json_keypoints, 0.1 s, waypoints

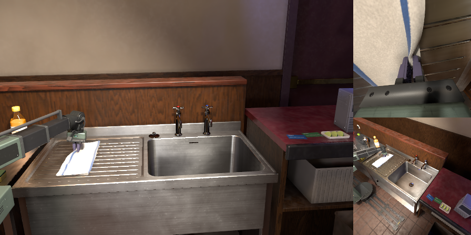R 657 -260 297, -1 11 -99, -3 99 11, 8. Base. Camera -963 -677 966, 95 -8 -30, -9 -100 -1
{"arm": {"points": [658.0, -273.2, 416.4, 657.0, -273.7, 295.6, 656.3, -245.7, 298.8]}, "base": [0.0, 0.0, 0.000]}

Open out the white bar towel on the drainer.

{"arm": {"points": [659.5, -316.9, 419.4, 658.1, -290.1, 301.7, 657.4, -265.6, 310.2]}, "base": [0.0, -0.3, 0.000]}
